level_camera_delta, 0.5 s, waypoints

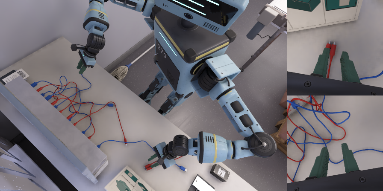R -232 857 633, -46 86 -24, -46 0 89, 27. L 188 943 156, -45 87 -22, -45 -1 89, 24. Base. Camera 1008, 13 86 50, 99 -15 0

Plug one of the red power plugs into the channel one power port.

R500500500 L515543512500500500497 B500500500
